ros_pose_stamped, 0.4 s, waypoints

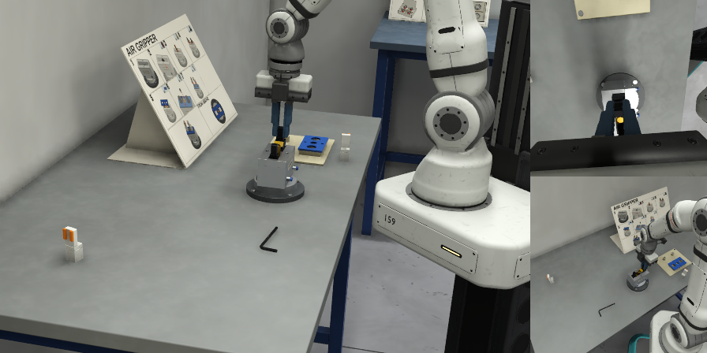R 224 -328 127, 1 -1 -100, -65 76 -1, 11. Base. Camera 1235 954 681, -56 -74 -37, -81 59 4
pose: {position: {x: 0.2240, y: -0.3281, z: 0.1271}, orientation: {x: -0.349, y: 0.937, z: -0.006, w: 0.003}}
gripper: {position: 0.0111}
base: {forward: 0.0000, left: 0.0000, turn_left: 0.000}

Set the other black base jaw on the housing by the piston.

pose: {position: {x: 0.2240, y: -0.3281, z: 0.1231}, orientation: {x: -0.348, y: 0.937, z: -0.007, w: 0.004}}
gripper: {position: 0.0001}
base: {forward: -0.0002, left: -0.0001, turn_left: 0.001}
